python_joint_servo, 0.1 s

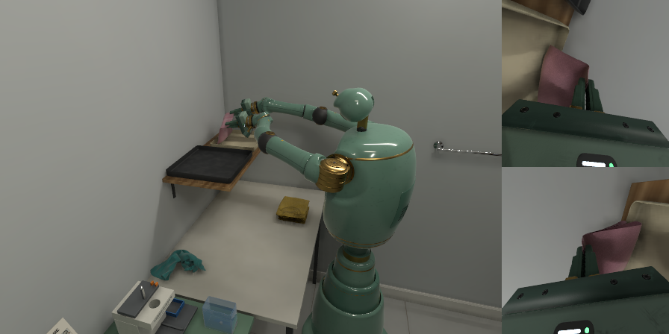R joints 103 8 -88 36 96 -27 -95, 804 -57 530, 86 44 -25, -10 -33 -94, 3. L joints 103 -2 -95 53 48 -86 37, 743 44 501, 94 29 -20, 10 33 94, 4. Torso joints 392. Base. Camera -374 1177 1010, 59 -69 -43, -77 -64 -3
right.servo_j([1.795, 0.143, -1.528, 0.629, 1.677, -0.468, -1.658])
right.gripper.move(0.003)
left.servo_j([1.801, -0.035, -1.667, 0.920, 0.831, -1.493, 0.647])
left.gripper.move(0.004)
torso.move(0.392)
base.move(0.000, 0.000, 0.000)

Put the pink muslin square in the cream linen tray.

right.servo_j([1.799, 0.161, -1.568, 0.660, 1.676, -0.449, -1.627])
right.gripper.move(0.005)
left.servo_j([1.792, -0.035, -1.666, 0.926, 0.828, -1.501, 0.653])
left.gripper.move(0.005)
